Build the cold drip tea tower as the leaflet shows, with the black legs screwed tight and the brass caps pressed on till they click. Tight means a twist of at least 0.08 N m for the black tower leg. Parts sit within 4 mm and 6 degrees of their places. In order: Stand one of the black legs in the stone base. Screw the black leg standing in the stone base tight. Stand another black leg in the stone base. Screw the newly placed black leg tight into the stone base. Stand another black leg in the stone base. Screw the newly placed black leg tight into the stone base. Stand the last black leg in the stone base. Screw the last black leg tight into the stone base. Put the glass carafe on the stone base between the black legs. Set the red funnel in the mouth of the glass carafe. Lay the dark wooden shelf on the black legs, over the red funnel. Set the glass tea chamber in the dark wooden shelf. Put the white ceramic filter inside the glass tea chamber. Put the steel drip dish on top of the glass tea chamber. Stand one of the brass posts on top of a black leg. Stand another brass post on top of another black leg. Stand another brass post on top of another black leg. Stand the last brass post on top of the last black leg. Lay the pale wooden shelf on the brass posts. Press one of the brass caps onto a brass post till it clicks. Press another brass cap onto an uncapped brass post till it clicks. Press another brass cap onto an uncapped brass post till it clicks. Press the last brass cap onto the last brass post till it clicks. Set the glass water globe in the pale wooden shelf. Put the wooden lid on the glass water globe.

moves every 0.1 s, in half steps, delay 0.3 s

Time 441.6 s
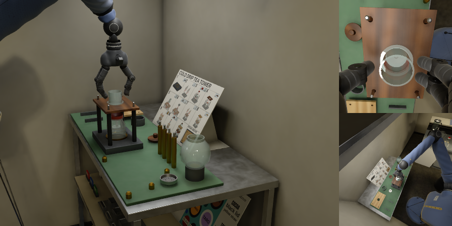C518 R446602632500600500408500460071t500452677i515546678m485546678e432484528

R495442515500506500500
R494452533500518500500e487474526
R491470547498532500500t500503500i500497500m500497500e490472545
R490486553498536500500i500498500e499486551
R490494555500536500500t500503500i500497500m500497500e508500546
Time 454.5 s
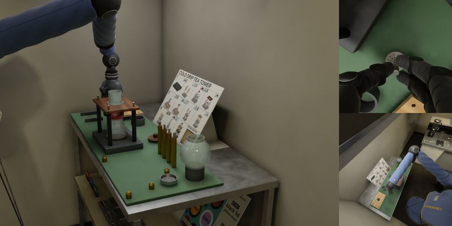C518 R436643679500600501414500552001t500487677i515509677m485513679e445509581

hold
R496494501
R496488501
R498480500e494486501
R500474500
R498468502
R498464502
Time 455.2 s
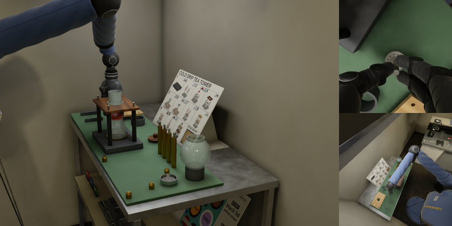C518 R436642679500600501414500552001t500487677i515508677m485513679e444507580

R498458502
R498454502498500502500
R498448502
R500442502e485468493
R500436502e481462490
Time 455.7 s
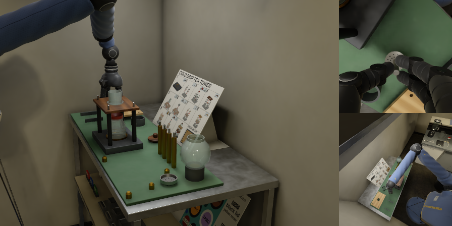C518 R436633678500600501414500552001t500487677i515508677m485513679e442501578

R498432502
R497432504
R497432504
R497432504
R498430502e477462492
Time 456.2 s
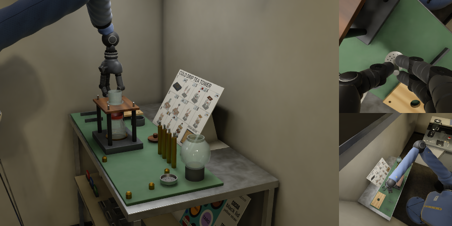C518 R436616679500600500414500552001t500487677i515508677m485513679e437491575

R498430502e477460494
R498430502e477464494
R498432500e479468492
R499434494e480470488
R501436482e482470478
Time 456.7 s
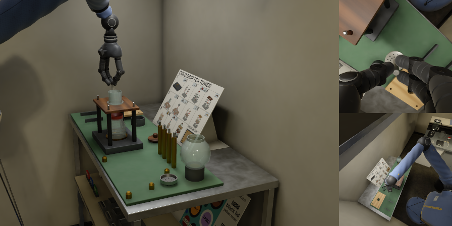C518 R436598679500600500414500552001t500487677i515508677m485513679e431481573

R503440470e480468468
R506452458e468454462
R507464449e468456455
R509476441e484476446
R510486437e496492442
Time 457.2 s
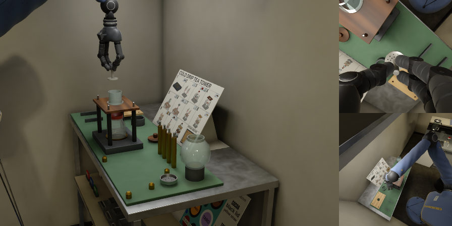C518 R437581674500600500414500552001t500487677i515508677m485513679e424470565

R512494435e501500441
R510496437e501502441
R507496438e498502443
R507496438e496502444
R507498442
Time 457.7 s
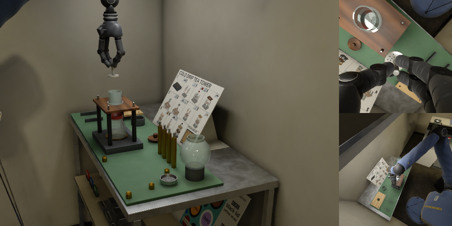C518 R440578657500600500414500552001t500487677i515508677m485513679e421466548

R506498448
R507498452498502500500
R506500456
R505504462
R504508468e499506471
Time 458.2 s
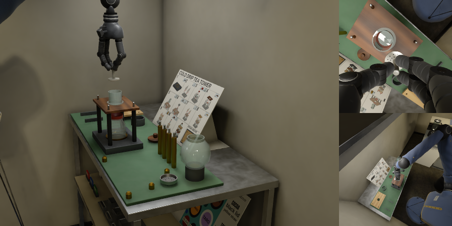C518 R443577640500600500414500552001t500487677i515508677m485513679e420467534

R500516478e502506480
R499520486
R499520492
R499516496
R498512500
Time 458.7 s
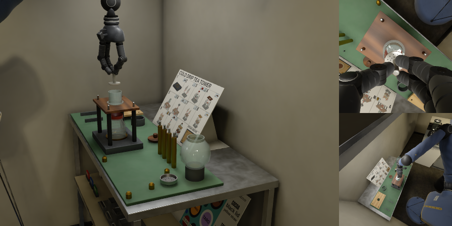C518 R444581631500600500415500552001t500487677i515508677m485513679e420469527

R498508502
hold
hold
hold
R495498503
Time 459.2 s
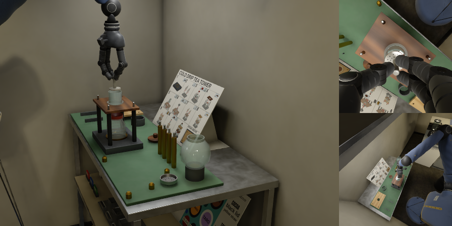C518 R445585630500600499415500552001t500487677i515508677m485513679e422471526

R497500506
R497500506
R497500504
R498500502
R498502502
R496502501
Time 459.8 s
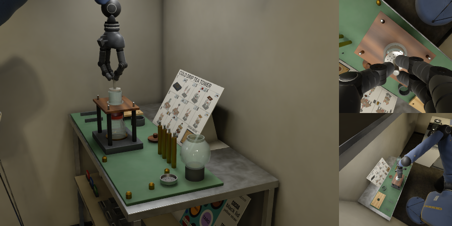C518 R445585631500600499415500552001t500487677i515508677m485513679e422471527

hold
R498500502
R498500502
R498502502
hold
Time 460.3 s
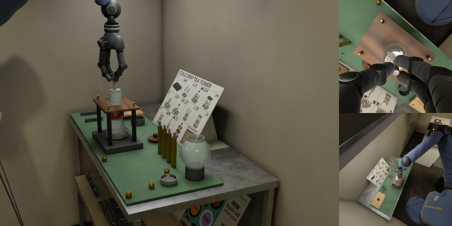C518 R445586631500600499415500552001t500487677i515508677m485513679e422471527

R498500502
R498500502
R496502501
hold
R498502502
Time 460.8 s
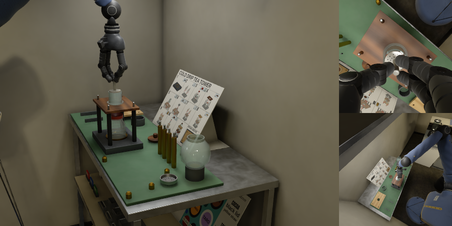C518 R445587631500600499415500552001t500487677i515508677m485513679e423472527

R498502502
R498504502
R497504504
R498506502
R498506502
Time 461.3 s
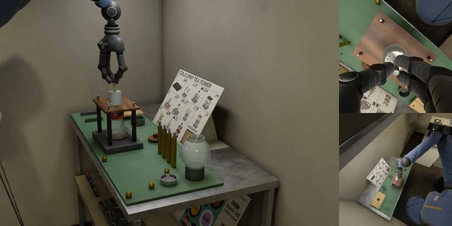C518 R445588631500600499415500552001t500487677i515508677m485513679e424473527

R498506502
R496506501
R496506501
R498506502
R498508502
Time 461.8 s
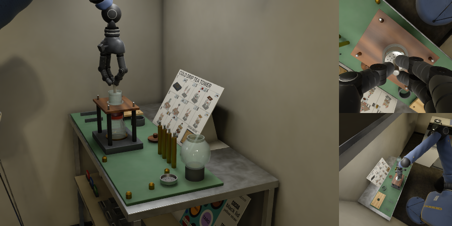C518 R445591631500600499415500552001t500487677i515508677m485513679e425474527

R498508502
R498504502e502502498
R498504502e500500498
R496504501
R498504502
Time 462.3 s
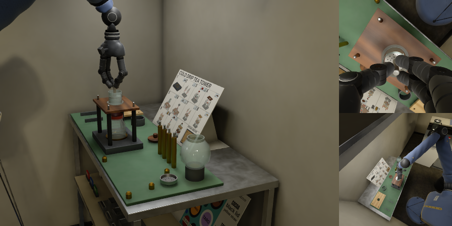C518 R445593631500600499415500552001t500487677i515508677m485513679e426475528

R498502502
R498502502
R498502502
hold
R496500501
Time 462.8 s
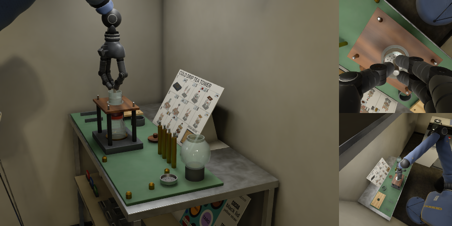C518 R445595631500600499415500552001t500487677i515508677m485513679e426475528

R496500501
R498500502
hold
hold
hold
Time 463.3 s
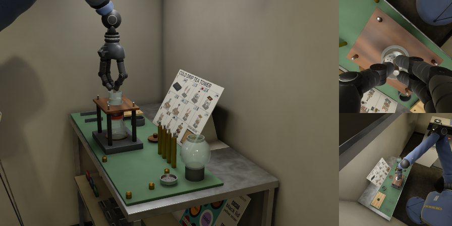C518 R445596631500600499415500552001t500487677i515508677m485513679e426476528

Rt500502499m500497499
Rt500499500m500499500
Rt500498500i500502500m500502500
Rt500497500i500503500m500503500
Rt500497500i500505500m500504500
Rt500496499i500506500m500504499
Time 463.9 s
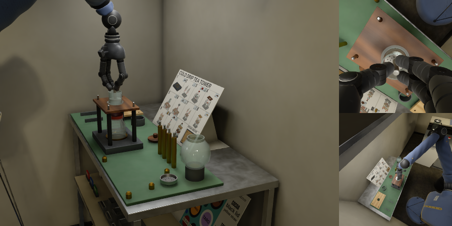C518 R445596631500600499415500552003t500486677i515508677m485513679e426476528

Ri500505501m500502499
Rt500499500i500504501
hold
hold
hold
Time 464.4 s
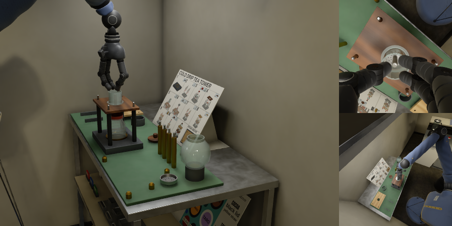C518 R445596631500600499415500552013t500481676i515515678m485518678e426476528

Rm500499500
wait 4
R496492501
R496484501
R498472500
R500462498
R506456487
R515456472t500498500i500503500m500503500
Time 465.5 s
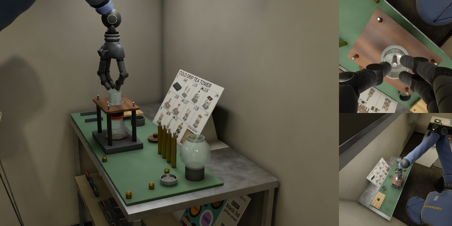C518 R445594631500600499415500552013t500481677i515516678m485517678e425475527

R529468452e482492456
R540482436t500497500i500504500m500503500e483500448
R546492425500502500500t500495500i500505500m500505500e488510443
R551494422t500497500i500503500m500503500e489512441
R551496422t500493500i500507500m500507500e490514445
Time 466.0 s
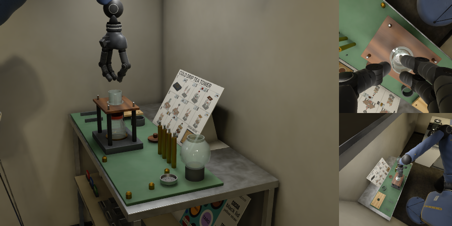C518 R450584622500600500415500552017t500480677i515519678m485519678e420472518

R549498424498502498500t500497500i500503500m500503500e489514449
R549498424498504498500t500492500i500508500m500508500e490514453
R549496422t500497500i500503500m500503500e490514455
R549498422498502500500t500491500i500509500m500509500e490516457
R549498420t500497500i500503500m500503500e489516459
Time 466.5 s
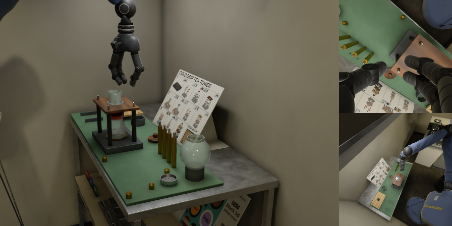C518 R464584601500600501416499554030t500473677i515525678m485525678e416475503

R547498421498502498500t500491500i500510500m500510500e491514462
R547496423498502498500t500498500i500503500m500503500e492514466
R549498424498502498500t500491500i500510500m500510500e493516470
R549498422498502500500t500497500i500502500m500502500e495516475
R551496422498504500500t500490500i500510500m500510500e496514477
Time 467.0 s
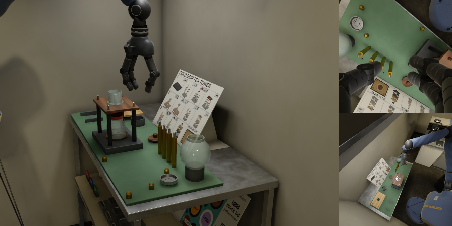C518 R478584579500600501417499555049t500463677i515535678m485535679e413479491

R551496424t500497500i500503500m500503500e498514479
R549502424498502498500t500492500i500508500m500508500e499516482
R546514425e503520482
R543536435498502498500e511528484
R534558447e519538485
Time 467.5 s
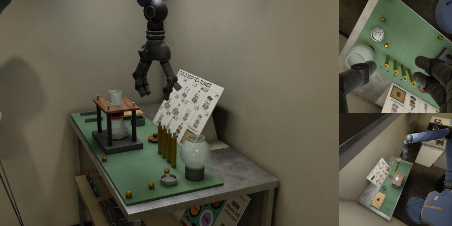C518 R493584557499600501418499557066t500455677i515543678m485543679e411482484

R522578468498502498500e523546486
R511590486e525548486
R501590496498502498500e527554485
R498590502500502498500e531574477
R495590503500502498500e529576477
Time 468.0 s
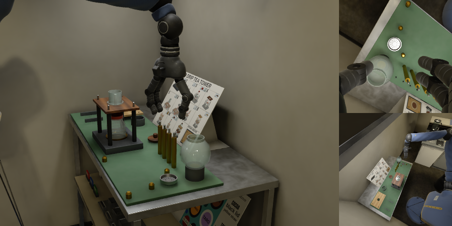C518 R502599543499600501419499558075t500450677i515548678m485548679e415491480

R496586501500502498500
R497574504e523566484
R497566504500502498500e521566484
R498558500
R496550499
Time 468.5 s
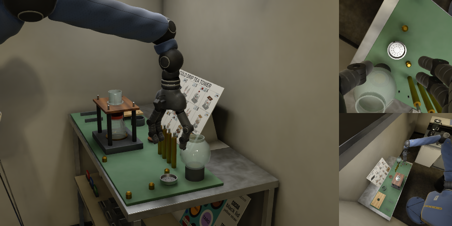C518 R503624542500600500420500560075t500450677i515548678m485548679e422508476

R496538501
R497528504e509534496
R497518504e507536493
R496512501e505532493
R498504500
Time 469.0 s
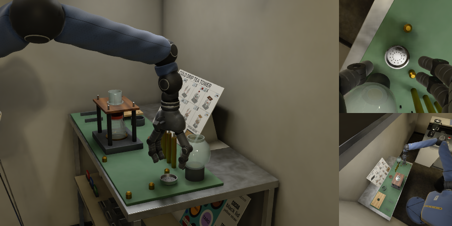C518 R502639542500600500420500560075t500450677i515548678m485548679e425517474

hold
R498496502
hold
hold
R498502500
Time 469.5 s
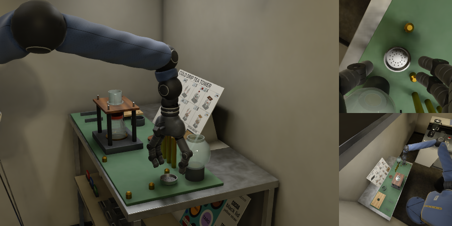C518 R502641543500600500420500560075t500450677i515548678m485548679e425521473

R498506500
R496508501
R496508501502500502500
R498508502
R498508502
R498508502
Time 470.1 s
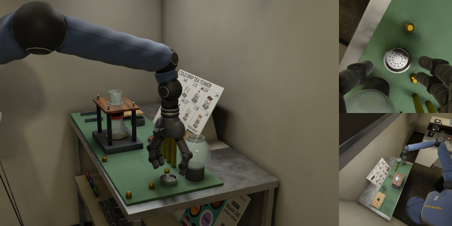C518 R502643542500600500420500560075t500450677i515548678m485548679e426522473

R498508502
R498508502
R498508502
R498508502
R498506502
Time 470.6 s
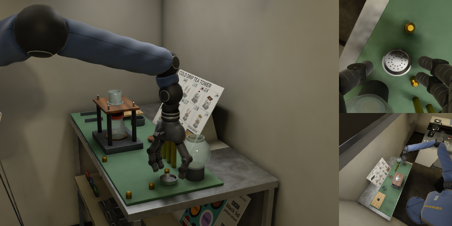C518 R502647542499600501420499560075t500450677i515548678m485548679e426524473

R498506502502500502500
R496508501
R496510501
R498508502
R498508502
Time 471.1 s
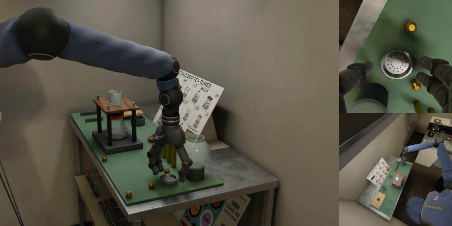C518 R502649542498600502420497560075t500450677i515548678m485548679e427526473

R496508501
R496506499
hold
R498496502
hold
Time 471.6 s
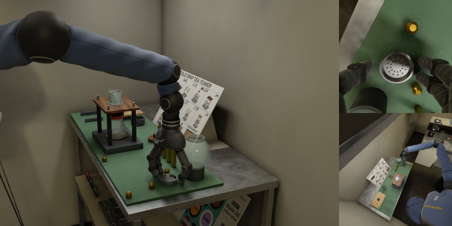C518 R502653542498600502420497560075t500450677i515548678m485548679e428527473

Rt500501500i500499500m500499500
Rt500505500i500495500m500495500
hold
Rt500505500i500495500m500495500
Rt500506500i500495500m500494500
Ri500495500
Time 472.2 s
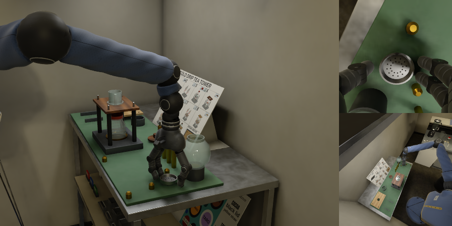C518 R502653542498600502420497560069t500454677i515545678m485545679e428527473

Rt500506500i500495500m500494500
Rt500506499i500495499m500494499
Rt500506499i500495499m500494499
Rt500501500i500495500m500499500
Rt500502499i500499500m500499499
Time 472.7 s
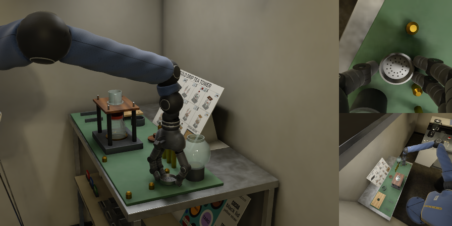C518 R502653542498600502420497560054t500461677i515538678m485538679e428527473

Rt500506499i500498500m500496499
Rt500510498i500496499m500493499
Rt500510498i500494499m500492499
Ri500493499
Rt500509498
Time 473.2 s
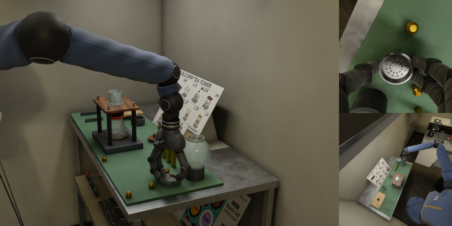C518 R502653542498600502420497560051t500463677i515537678m485537678e428527473

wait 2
R498490502
R498482502
R498470502
R498462502e497484504
R498450502e495476503
R498438502
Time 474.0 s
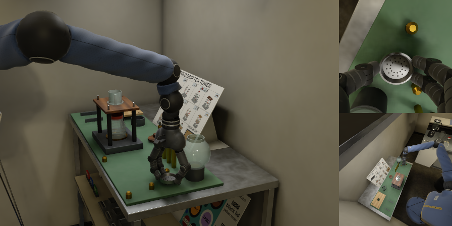C518 R502651542498600502420497560051t500463677i515536678m485537678e427526473

R498424502
R498414502
R500406502e491462506
R500404502e490458510
R498400502e490458510
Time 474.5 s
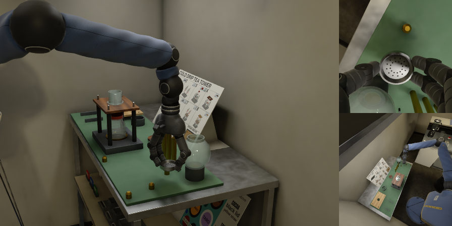C518 R502635542498600502420498560051t500463677i515536678m485537678e423518472

R496402501e488456512
R495402503e483436523
R494402509e485436528
R488404520500494502500e484432532
R480412529500488502500e483428538
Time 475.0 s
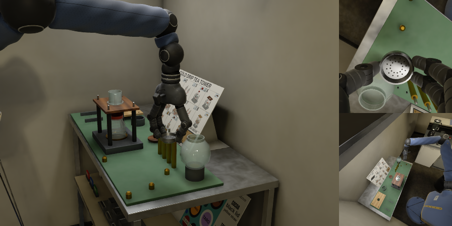C518 R502610542498600502420497560051t500463677i515536678m485537678e418504474

R471426546498480500500e487442536
R462442562498472500500e494460531
R454462573500468500500e501472529
R451478580500468502500e505480529
R448490582500468502500e511486530
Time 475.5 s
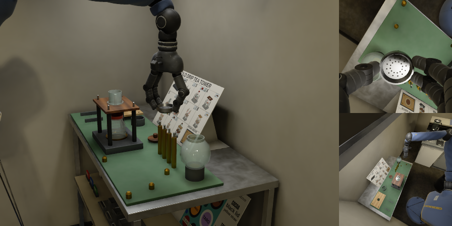C518 R497587550498600502414498551051t500463677i515536678m485537678e413487482

R448496584500466500500e511488530
R448496584502466500500e511488530
R446496584502468502500e512488535
R446496582502468502500e512488537
R446498582502468500500e513488537
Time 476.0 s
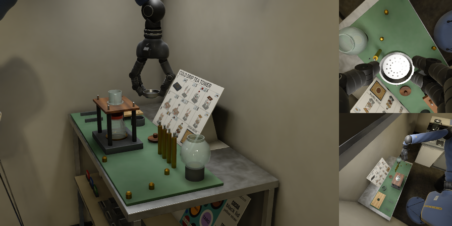C518 R484584572498600500402498522050t500463677i515536678m485537678e415481491

R448496582502468500500e513488539
R448496582502466500500e512488543
R447498580502466500500
R447498580502468500500
R447498580500470500500
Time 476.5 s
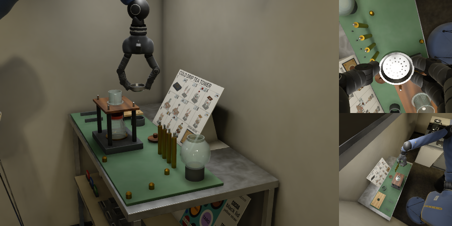C518 R470584594498600499400497491050t500463677i515536678m485537678e417476503

R448498582500472502500e512486555
R449498580502480502500e510488555
R452496574502488500500
R457502565502494500500
R463510556
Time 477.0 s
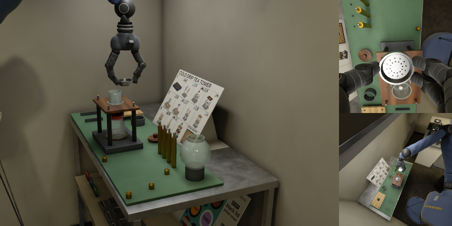C518 R457584615497600498407497463050t500463677i515536678m485537678e420471518

R472524542
R480534529
R489534516e516518511
R493528507e513514506
R495518503
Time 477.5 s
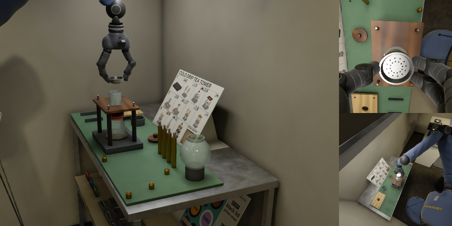C518 R447588630497600499408497460050t500463677i515536678m485537678e424473528

R497512504
Ri500493498
hold
hold
hold
